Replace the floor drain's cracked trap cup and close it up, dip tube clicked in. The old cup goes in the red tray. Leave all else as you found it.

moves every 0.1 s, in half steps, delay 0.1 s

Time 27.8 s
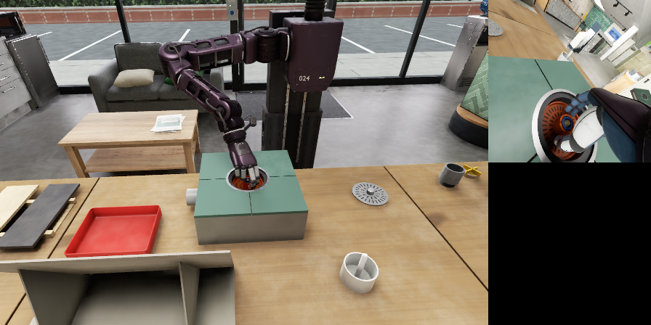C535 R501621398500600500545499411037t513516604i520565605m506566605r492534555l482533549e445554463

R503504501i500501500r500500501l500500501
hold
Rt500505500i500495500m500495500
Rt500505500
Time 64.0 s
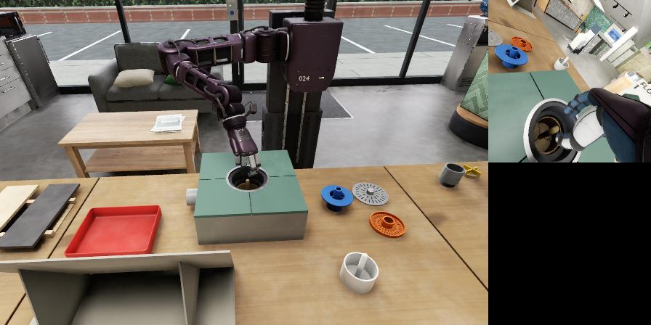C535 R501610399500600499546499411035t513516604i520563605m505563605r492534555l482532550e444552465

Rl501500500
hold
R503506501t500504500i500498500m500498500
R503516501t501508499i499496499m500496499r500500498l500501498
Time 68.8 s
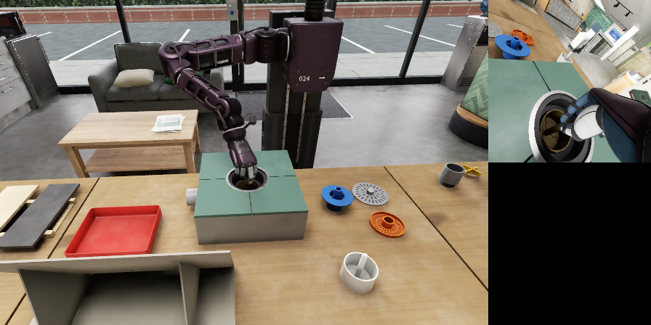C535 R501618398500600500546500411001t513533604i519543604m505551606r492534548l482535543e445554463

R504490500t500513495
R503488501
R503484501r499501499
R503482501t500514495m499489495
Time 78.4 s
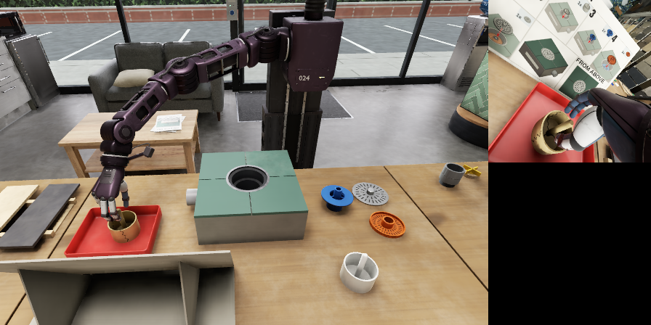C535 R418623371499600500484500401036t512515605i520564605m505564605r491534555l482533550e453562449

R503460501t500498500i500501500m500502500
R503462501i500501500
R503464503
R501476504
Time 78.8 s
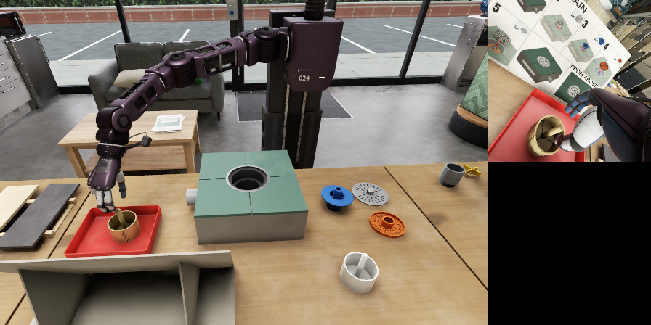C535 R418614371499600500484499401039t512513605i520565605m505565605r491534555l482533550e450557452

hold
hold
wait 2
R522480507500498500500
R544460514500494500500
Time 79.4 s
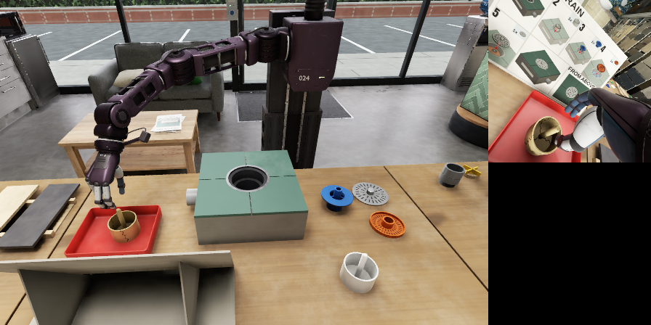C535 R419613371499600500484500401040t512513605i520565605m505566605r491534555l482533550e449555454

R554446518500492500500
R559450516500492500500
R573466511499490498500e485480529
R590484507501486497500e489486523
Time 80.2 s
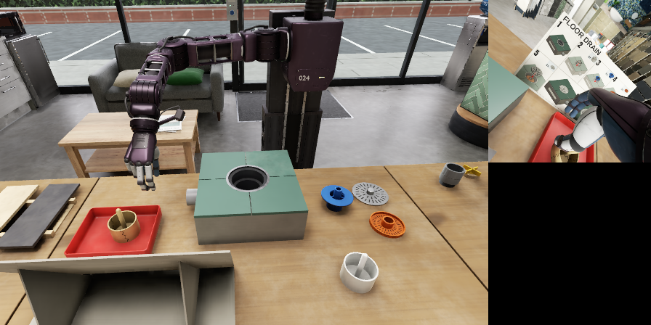C535 R448600375499600499499499400040t512513605i520565605m505566605r491534555l482533550e444550465

R599490508501486497500
R599492508502486499500
R604496499500484500500
R608498487500484500500
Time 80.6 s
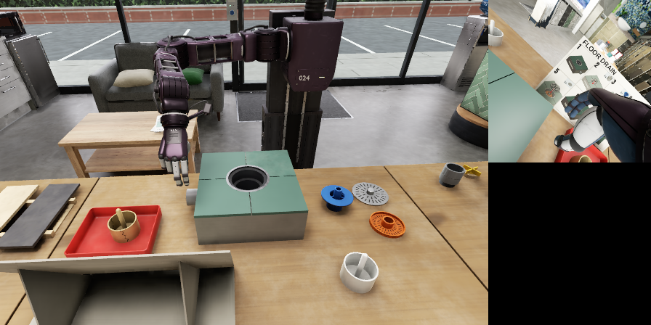C535 R467598376500600500510500400040t512513605i520565605m505566605r491534555l482533550e445549462

R612502479500484500500e521494447
R613504477500484500500e525494441
R613504477499484498500e531494439
R610506480502486499500e537498439
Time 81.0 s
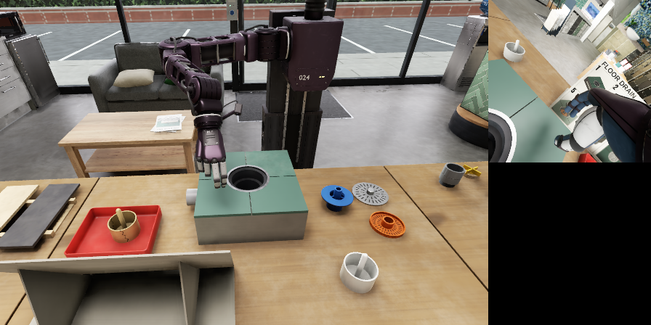C535 R486598373499600499519500402040t512513605i520565605m505566605r491534555l482533550e449549454

R610502480500486500500e541496438
R612500479500484500500e548496435
R609498478499484498500e550498439
R607500477499486498500e555496441
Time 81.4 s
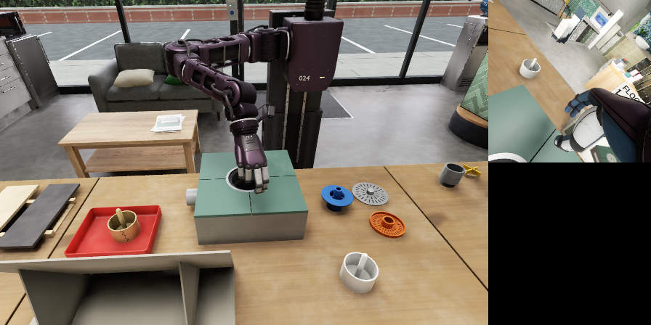C535 R508599368499600500529500404040t512513605i520565605m505566605r491534555l482533550e457548441

R594504471500490500500
R580508463498492501500
R574512457498494501500
R573514455497494499500
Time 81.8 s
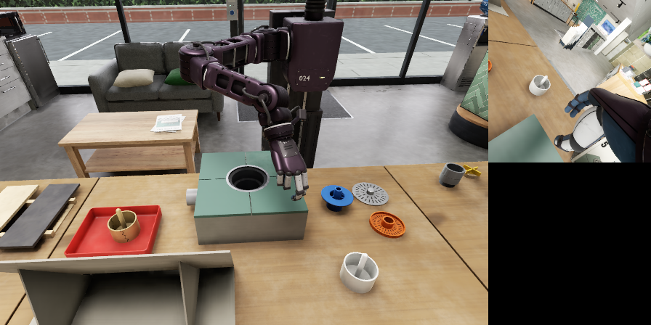C535 R529600361500600500537500407040t512513605i520565605m505566605r491534555l482533550e472549427

R574512453499494498500
R574512453500494500500
R576510452498494501500
R577512454498494501500
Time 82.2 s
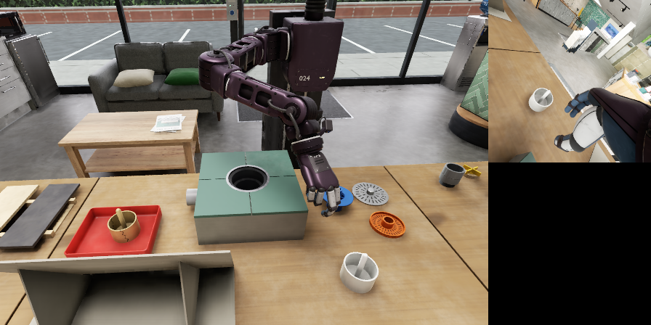C535 R541602353500600500541500409040t512513605i520565605m505566605r491534555l482533550e483551420

R575512455498494501500
R571512456498494501500
R555520464
R540530474
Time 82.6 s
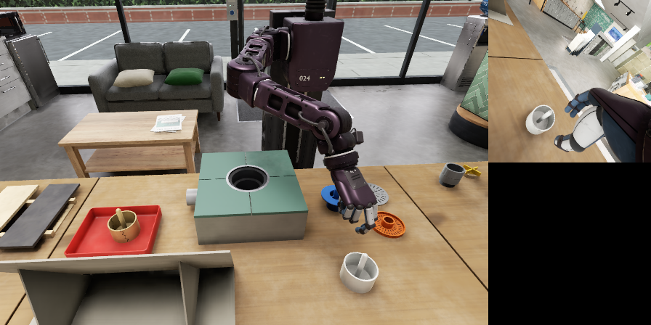C535 R556604343500600500545500410040t512513605i520565605m505566605r491534555l482533550e502554414

R527536481
R525534486
R516524492
hold
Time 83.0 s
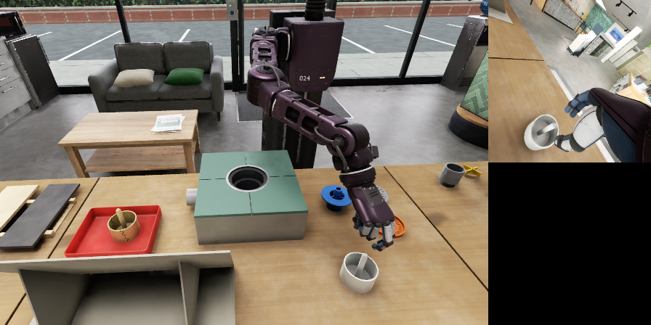C535 R563611339500600500545500411040t512513605i520565605m505566605r491534555l482533550e514559413

R503502501
hold
hold
R502510499t501501500i500499500m500499500
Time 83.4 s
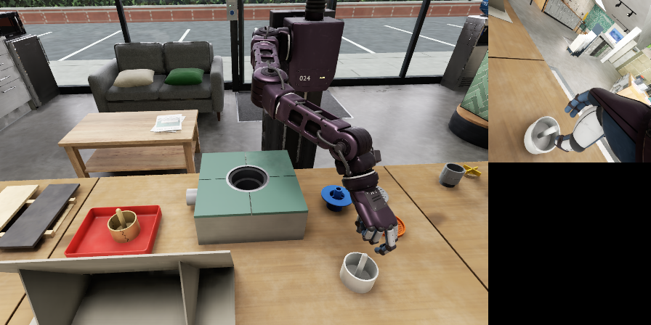C535 R564611338500600500545500411040t512513605i520565605m505566605r491534555l482533550e515559413

R501520497i499500500
R499526498t501506499i500497500m500497499
R499526498t500503500i500496500m500497500
R499526498t500506499i500497500m500497499
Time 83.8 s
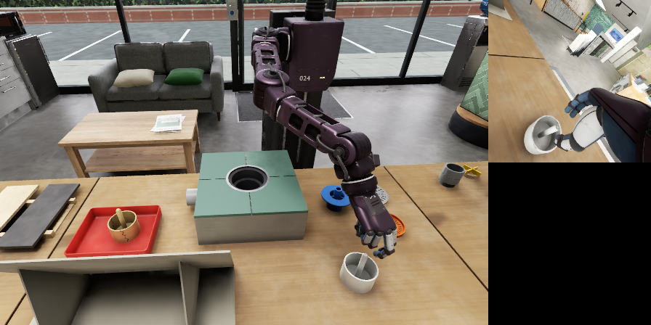C535 R563614338500600500545500411037t513515605i519565605m505564605r491534555l482533550e516561414

R499526496t500501500i500497500m500497500
R499524498t500505500i500498500
R502522499t500501500i500498500m500498500
R503520501t500504500i500498500
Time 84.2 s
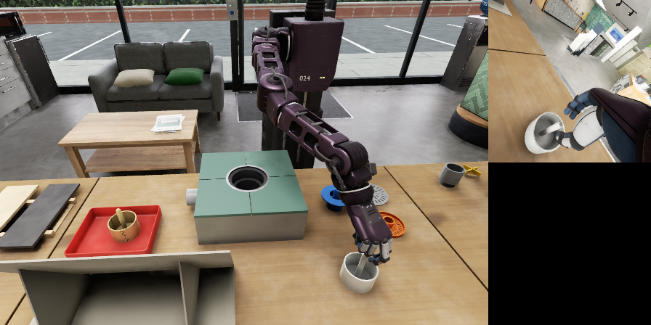C535 R563619337500600500545500411029t513519604i520560605m505561605r491534555l482533550e519564414

R503520503t499500500i500498500m500498500
R501520504500500500500t500504500i500498500
R503518503t500499500i500499500
R503512503
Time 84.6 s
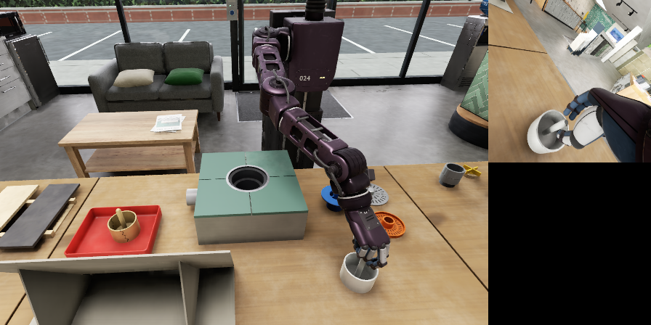C535 R563624337500600500545500411023t513523604i520558605m505559605r491534555l482533550e521567415

hold
hold
hold
Rt500504500i500495500m500496500
hold
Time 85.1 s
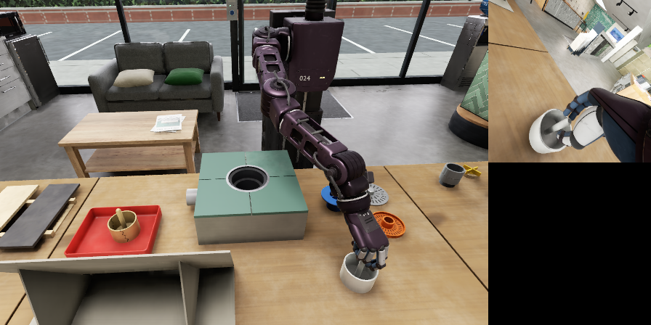C535 R563625337500600500545500411025t513521604i520558605m505558605r491534555l482533550e521567415

Ri500495500m500496500
Rt500503500i500495500m500496500
Rt500503500i500495500m500496500
Rt500503500i500495500m500496500
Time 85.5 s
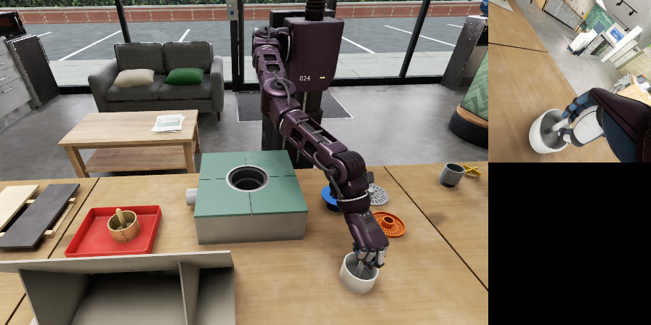C535 R563625337500600500545500411014t513525604i520551605m505553605r491534555l482533550e521567415

Rt500504500i500495500m500496500
Rt500504500i500495500m500496500
Rt500504500i500494500m500496500
Rt500499500i500500499m500495500
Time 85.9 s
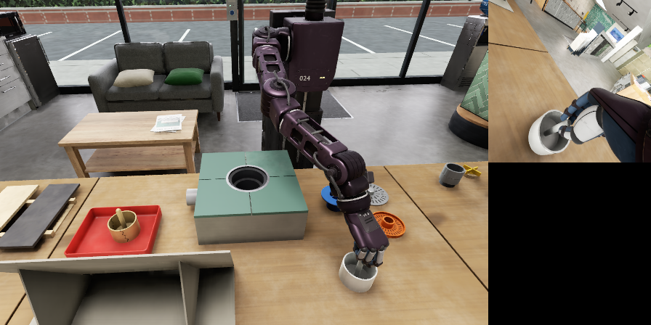C535 R563625337500600500545500411006t513528605i520546606m505548605r491534555l482533550e521567415

Rt500506498i499496498m500498499
Rt501513495i498494497m500496497r500500498l500500498
Rt501515495l501500498
Rt501513496r500500497
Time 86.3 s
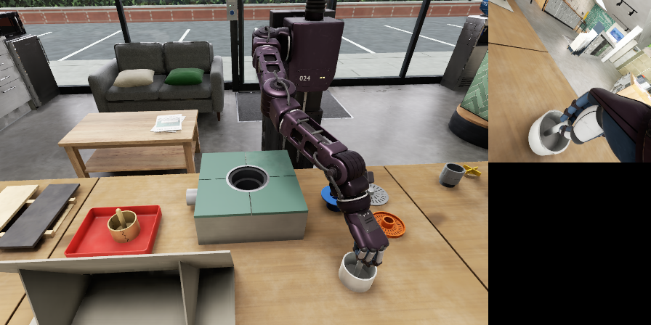C535 R563625337500600500545500411004t513530604i520545605m505548605r491534554l482533549e521567415

Rm499494498l501501498
Rr500500498l501500498
Rr500500498
Ri499494498m500494497r500500498l500500498
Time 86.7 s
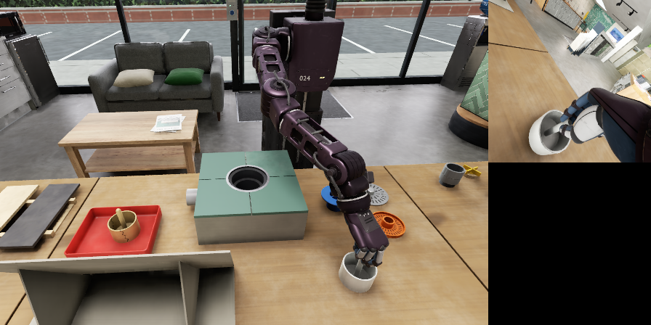C535 R563625337500600500545500411004t513530604i520545605m505548605r491534552l483533547e521567415

hold
Rr500500498l500500498
R501496502
R501490502r500501498l500501498
R501486502
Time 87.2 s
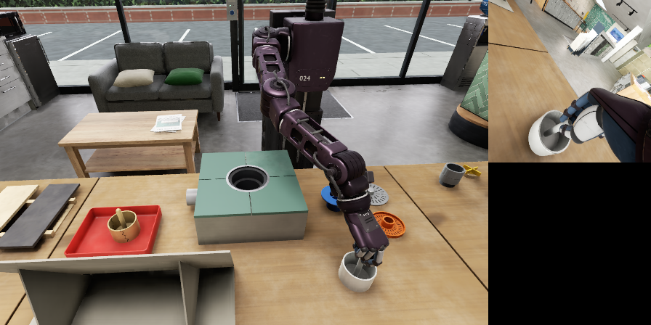C535 R563624337500600500545500411003t513530604i520544605m505548605r492534549l482533544e521567415

R501484502e490480497
R501484502
R501486502t502511496r500501499l500501499
R503490503
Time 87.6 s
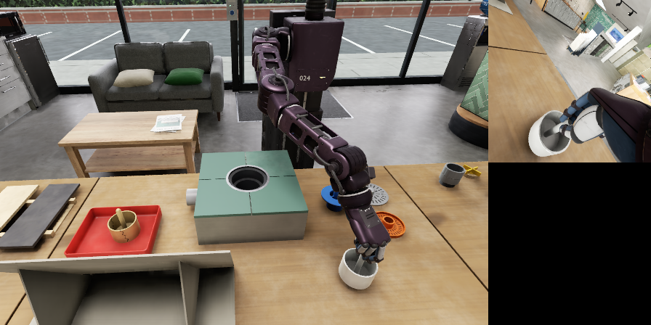C535 R563621337500600500545500411003t513530604i520544605m505548605r492535548l482534543e519564414

hold
hold
hold
hold
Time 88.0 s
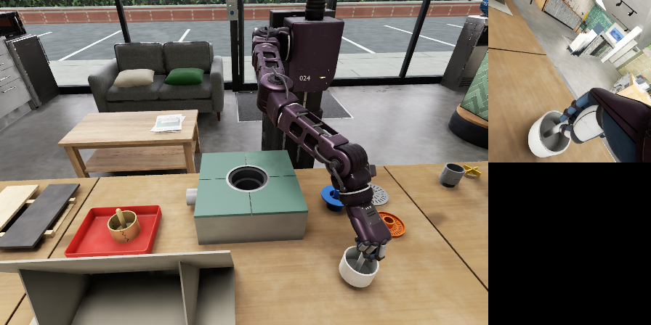C535 R563620337500600500545500411003t513530604i520544605m505548605r492536547l482535542e519564414

hold
R501502502
hold
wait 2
R501482504
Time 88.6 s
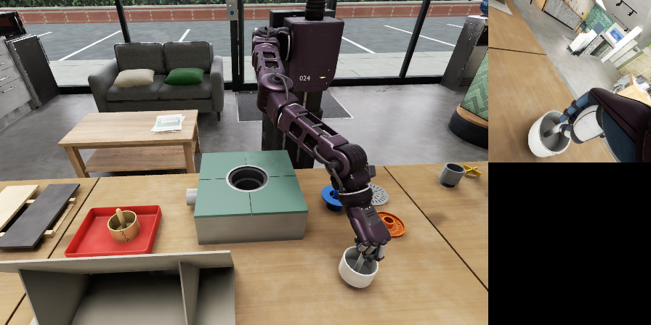C535 R563620337500600500545500411003t513530604i520544605m505548605r492536547l482535542e519564414

R500462504
R498450505
R498448505
R500448506
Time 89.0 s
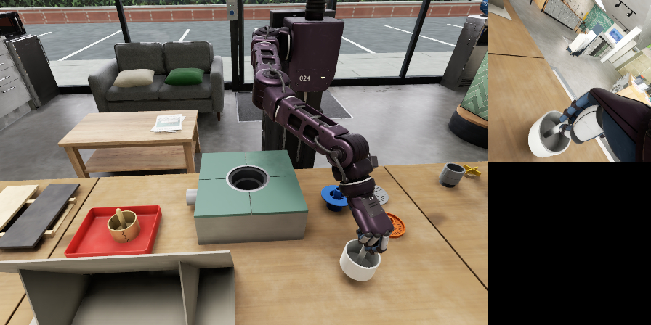C535 R563612338500600500545500411003t513530604i520544605m505548605r492536547l482535542e515559413

R500448506
R499450509
R495450510
R487456518e467464502
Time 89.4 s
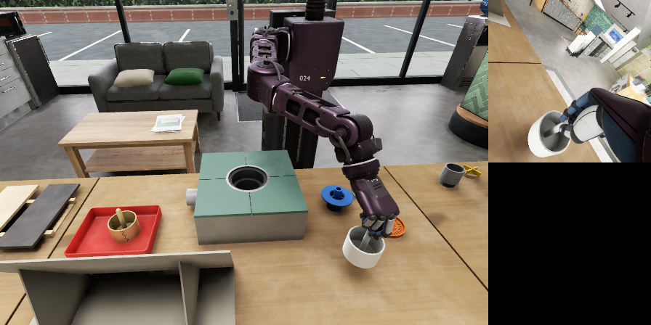C535 R562603338500600500545500411003t513530604i520544605m505548605r492536547l482535542e512555413

R481462529
R473466536t500511496m500493496r500501499
R471468537t501513495i498493497m500492495
R470468535t501515495m499491495
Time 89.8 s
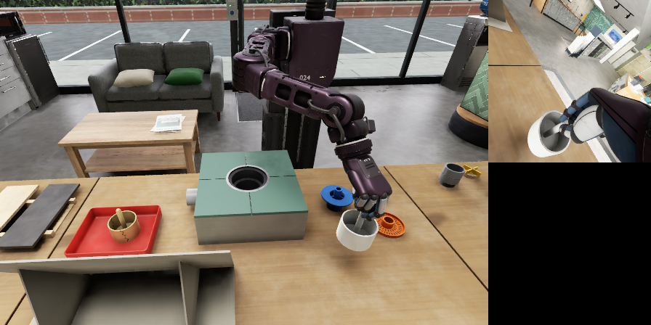C535 R557594344500600499545499411003t513530604i520544605m506548605r492536547l482535542e500548415

R470470535t501516494i497492497
R464480541
R456494548i498493497m500490495
R449500551
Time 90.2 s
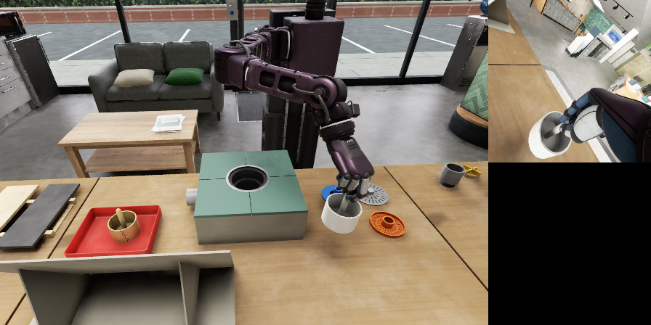C535 R551590351500600499545499411002t513531604i519543605m504548605r492536547l482535542e492546417

R447500552
R448498554e433488538
R448500556
R448502556
